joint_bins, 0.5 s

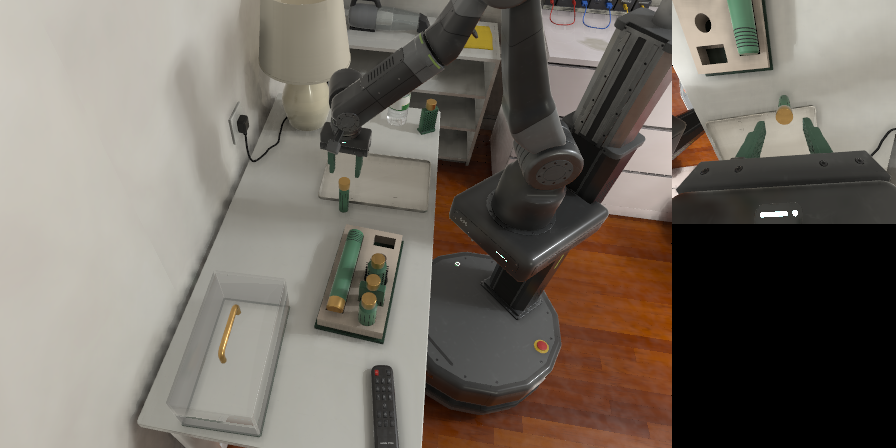R joints 35 34 98 -1 48 -76, 380 -302 148, 0 0 -100, 67 -75 0, 53. Torso joints 445. Base. Camera 866 370 945, -36 -52 -77, -83 56 1

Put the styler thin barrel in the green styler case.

128 140 131 128 113 128 113 128 128 128 128
